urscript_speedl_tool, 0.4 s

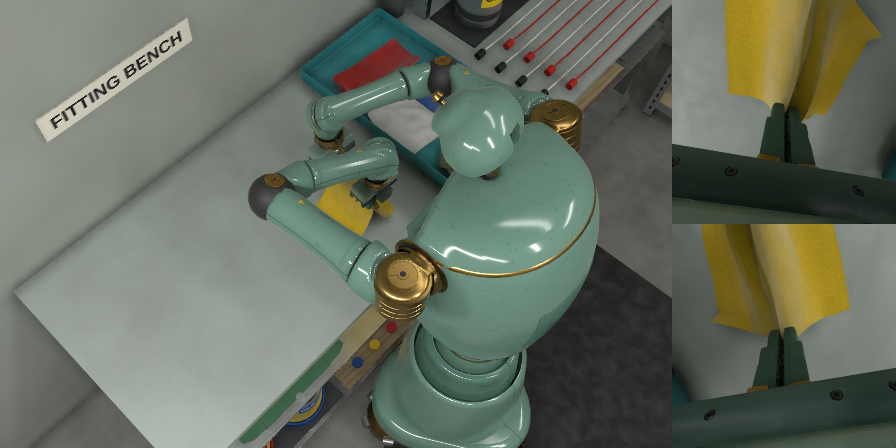R 8 1481 987, 11 99 -11, -73 0 -69, 3. L 92 1478 900, -6 100 6, 73 0 68, 3. Base. Camera 2330, 1 87 49, 100 -1 0

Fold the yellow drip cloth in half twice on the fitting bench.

speedl(in_tool([-0.028, -0.020, -0.116, -0.06, 0.00, 0.38]), a=5) # right
rq_move(244) # right
speedl(in_tool([0.058, -0.025, -0.107, -0.03, -0.01, 0.38]), a=5) # left
rq_move(244) # left
set_base([0.000, 0.000, 0.000])
